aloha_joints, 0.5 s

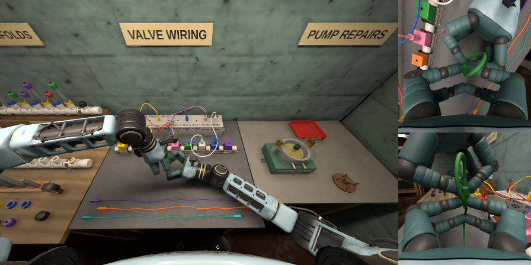R joints 15 21 -56 97 138 -26 -22, 389 139 121, 21 97 13, 98 -21 0, 3, tips 19 -9 106, 19 10 106, -19 5 111, -19 -5 110. L joints 88 57 -93 131 82 -78 93, 381 136 136, 11 -14 -98, -94 -33 -6, 6, tips 19 11 107, 19 -11 108, -19 -4 106, -19 5 106. Torso joints 693. Base. Head 0 49. Camera 131 1 590, 66 0 -75, 0 -100 0
[1.529, 0.989, -1.625, 2.280, 1.423, -1.355, 1.630, 0.05, 0.019, 0.011, 0.107, 0.019, -0.011, 0.108, -0.019, -0.004, 0.106, -0.019, 0.005, 0.106, 0.268, 0.373, -0.982, 1.687, 2.403, -0.448, -0.390, 0.03, 0.019, -0.009, 0.106, 0.019, 0.010, 0.106, -0.019, 0.005, 0.111, -0.019, -0.005, 0.110, 0.693, 0.000, 0.000, 0.000, -0.001, 0.850]

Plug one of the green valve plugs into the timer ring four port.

[1.531, 0.989, -1.622, 2.280, 1.427, -1.356, 1.630, 0.00, 0.019, -0.005, 0.092, 0.019, 0.012, 0.083, -0.019, 0.015, 0.083, -0.019, -0.015, 0.084, 0.267, 0.370, -0.980, 1.682, 2.404, -0.451, -0.393, 0.34, 0.019, -0.028, 0.111, 0.019, 0.028, 0.111, -0.019, 0.028, 0.111, -0.019, -0.028, 0.111, 0.693, 0.000, 0.000, 0.000, -0.002, 0.850]
